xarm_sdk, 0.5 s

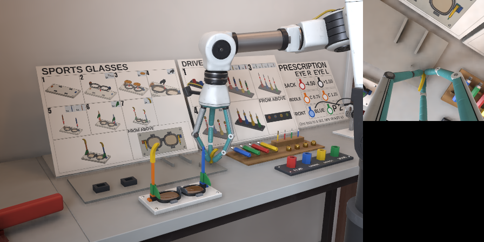R 482 -15 27, 6 0 -100, -5 -100 0, 6, tips 0 -7 200, 9 5 199, -10 5 199. Camera -278 584 369, 81 -54 -24, -55 -83 0
arm.set_servo_cartesian([482.5, -15.3, 27.2, -179.7, -3.2, -3.1])
arm.set_gripper_position(28)
arm.move_thumb(0.0, -7.4, 199.5)
arm.move_index(8.6, 4.5, 199.4)
arm.move_middle(-9.6, 5.0, 199.4)

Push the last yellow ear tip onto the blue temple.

arm.set_servo_cartesian([483.1, -14.9, 42.4, -179.7, -3.2, -3.2])
arm.set_gripper_position(0)
arm.move_thumb(0.0, -2.7, 198.1)
arm.move_index(1.6, 2.5, 196.4)
arm.move_middle(-3.6, 3.0, 196.4)
